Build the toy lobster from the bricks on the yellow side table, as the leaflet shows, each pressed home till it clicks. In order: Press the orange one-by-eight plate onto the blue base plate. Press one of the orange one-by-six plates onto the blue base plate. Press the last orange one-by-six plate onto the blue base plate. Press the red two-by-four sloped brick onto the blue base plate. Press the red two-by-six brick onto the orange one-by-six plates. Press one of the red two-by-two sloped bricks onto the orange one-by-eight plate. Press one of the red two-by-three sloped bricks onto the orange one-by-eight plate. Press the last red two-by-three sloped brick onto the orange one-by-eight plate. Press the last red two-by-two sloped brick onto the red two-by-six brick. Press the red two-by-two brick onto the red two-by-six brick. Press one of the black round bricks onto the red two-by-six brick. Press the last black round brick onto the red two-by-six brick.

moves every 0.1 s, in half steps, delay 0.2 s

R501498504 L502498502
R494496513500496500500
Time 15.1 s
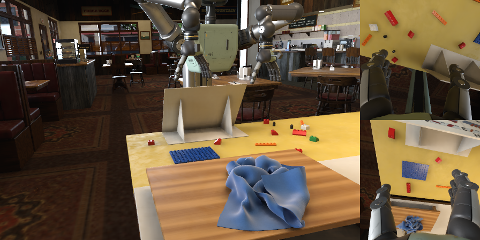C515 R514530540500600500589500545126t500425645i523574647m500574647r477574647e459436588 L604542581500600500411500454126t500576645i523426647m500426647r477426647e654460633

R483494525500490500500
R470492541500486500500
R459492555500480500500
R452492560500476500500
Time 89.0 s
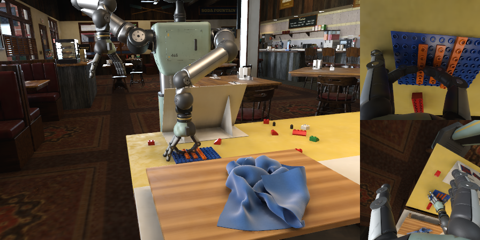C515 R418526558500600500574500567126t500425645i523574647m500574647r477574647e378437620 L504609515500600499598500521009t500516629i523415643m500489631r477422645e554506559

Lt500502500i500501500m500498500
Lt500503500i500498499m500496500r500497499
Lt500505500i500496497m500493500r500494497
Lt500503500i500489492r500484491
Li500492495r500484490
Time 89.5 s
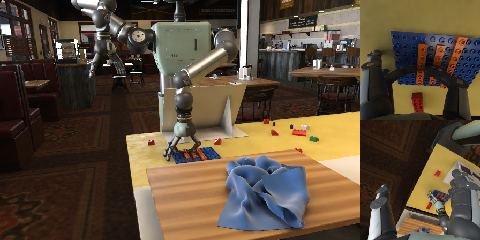C515 R418526558500600500574500567126t500425645i523574647m500574647r477574647e378437620 L504609515500600499598500521014t500518629i523414642m500486631r477420644e554506559

Li500486489r500486491
Li500489491r500489492
hold
Li500495496r500496496
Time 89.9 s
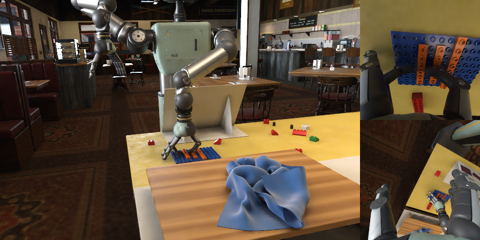C515 R418526558500600500574500567126t500425645i523574647m500574647r477574647e378437620 L504610515500600500598500521021t500520629i523404635m500481631r477404634e553506559

hold
L502496502r500499499
Lt500501501r500496496
L504494503r500496496
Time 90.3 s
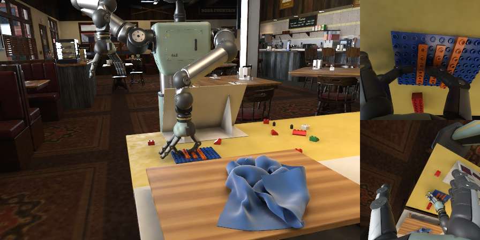C515 R418526558500600500574500567126t500425645i523574647m500574647r477574647e378437620 L504609515500600500598500521021t500520629i523397629m500481631r477401632e553506559

L504490503r500496496
L502486502t500499500r500498498
L501488504
L501492504
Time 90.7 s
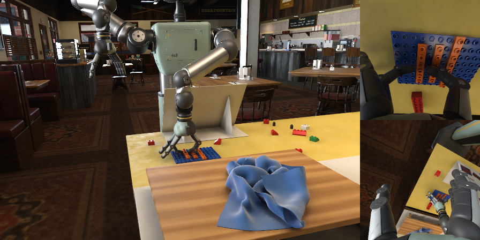C515 R418526558500600500574500567126t500425645i523574647m500574647r477574647e378437620 L504608515500600499598500521022t500521629i523397629m500481631r477401632e554505559

hold
hold
Lm500501500r500496497
Lt500496500m500505500
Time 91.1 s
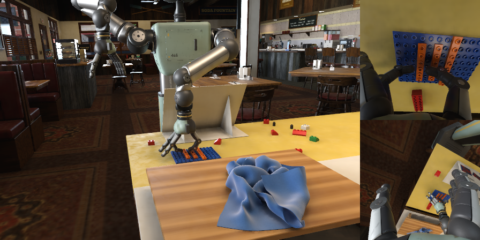C515 R418526558500600500574500567126t500425645i523574647m500574647r477574647e378437620 L504607515500600499598500521021t500520629i523397629m500481631r477401632e555504559

Lt500495500
L502498500m500505500
Lt500496500m500506500
Lt500497500m500506500
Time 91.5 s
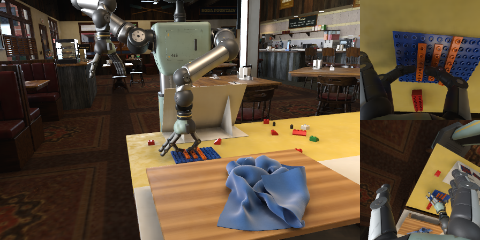C515 R418526558500600500574500567126t500425645i523574647m500574647r477574647e378437620 L504607515500600499598500521013t500516629i523397629m500486631r477398629e555504559

Lt500497500m500506500
Lt500496499m500506499
Lt500496499m500505499
Lt500495500
